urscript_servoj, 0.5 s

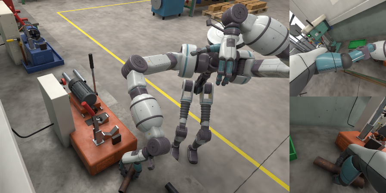R joints -37 139 49 82 78 -88 144, 848 -459 23, 17 -5 -98, -23 -97 1, 32, tips 21 28 154, 30 80 155, 6 80 155. L joints 152 16 -67 98 -94 112 -100, 591 -107 514, 0 0 -100, -100 0 0, 69, tips 147 -28 76, 30 -118 155, 6 -118 155. Torso joints 354. Camera 1413 -373 986, -78 -5 -62, -12 99 6
servoj([-0.6475, 2.4179, 0.8476, 1.4281, 1.3624, -1.5423, 2.5181]) # right
rq_move(187) # right
set_thumb([0.021, 0.028, 0.154]) # right
set_index([0.030, 0.080, 0.155]) # right
set_middle([0.006, 0.080, 0.155]) # right
servoj([2.6609, 0.2824, -1.1698, 1.7131, -1.6437, 1.9483, -1.7490]) # left
rq_move(106) # left
set_thumb([0.147, -0.028, 0.076]) # left
set_index([0.030, -0.118, 0.155]) # left
set_middle([0.006, -0.118, 0.155]) # left
set_torso([0.354])

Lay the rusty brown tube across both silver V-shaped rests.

servoj([-0.6478, 2.4171, 0.8480, 1.4292, 1.3625, -1.5403, 2.5190]) # right
rq_move(226) # right
set_thumb([0.024, 0.057, 0.145]) # right
set_index([0.030, 0.065, 0.150]) # right
set_middle([0.006, 0.075, 0.151]) # right
rq_move(109) # left
set_thumb([0.148, -0.030, 0.072]) # left
